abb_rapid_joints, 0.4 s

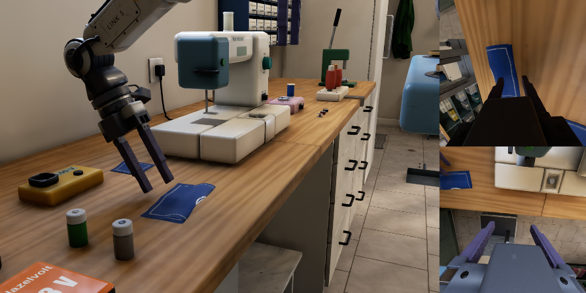R joints -1 6 121 0 53 1, 605 -177 272, 0 0 -100, 0 -100 0, 80. L joints -4 76 48 5 84 96, 749 129 35, -48 -5 -87, 87 4 -48, 40. Torso joints 740. Camera 357 694 285, 41 -87 -27, -90 -43 -1
T_ROB_R: MoveAbsJ [-1.4,6.3,120.8,0.0,52.9,1.3], vmax, fine, tool0;
T_ROB_R: g_MoveTo 80.0;
T_ROB_L: MoveAbsJ [-4.4,76.4,47.9,4.7,84.4,95.7], vmax, fine, tool0;
T_ROB_L: g_MoveTo 40.0;
Set_torso [739.7];

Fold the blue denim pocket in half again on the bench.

T_ROB_L: MoveAbsJ [-7.5,69.9,56.9,0.4,77.4,80.9], vmax, fine, tool0;
